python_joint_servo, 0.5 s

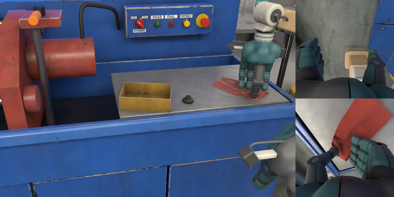R joints 1 25 108 -153 107 -57, 385 -356 28, 1 1 -100, -42 -91 -2, 40, tips 0 -34 180, 43 31 183, 14 31 183, -14 31 183, -43 31 183. L joints 50 12 48 14 -97 96, 659 242 87, 0 0 -100, 0 -100 0, 156, tips 0 97 180, 43 -93 183, 14 -93 183, -14 -93 183, -43 -93 183. Torso joints 600. Camera 968 536 495, -18 -87 -46, -98 20 1
right.servo_j([0.022, 0.440, 1.893, -2.667, 1.860, -0.986])
right.gripper.move(0.040)
right.move_thumb(0.000, -0.034, 0.180)
right.move_index(0.043, 0.031, 0.183)
right.move_middle(0.014, 0.031, 0.183)
right.move_ring(-0.014, 0.031, 0.183)
right.move_little(-0.043, 0.031, 0.183)
left.servo_j([0.876, 0.208, 0.844, 0.239, -1.689, 1.674])
left.gripper.move(0.156)
left.move_thumb(0.000, 0.097, 0.180)
left.move_index(0.043, -0.093, 0.183)
left.move_middle(0.014, -0.093, 0.183)
left.move_ring(-0.014, -0.093, 0.183)
left.move_little(-0.043, -0.093, 0.183)
torso.move(0.600)

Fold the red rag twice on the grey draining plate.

right.servo_j([0.032, 0.410, 1.884, -2.698, 1.867, -0.996])
right.gripper.move(0.062)
right.move_thumb(0.000, -0.049, 0.180)
right.move_index(0.043, 0.045, 0.183)
right.move_middle(0.014, 0.045, 0.183)
right.move_ring(-0.014, 0.045, 0.183)
right.move_little(-0.043, 0.041, 0.183)
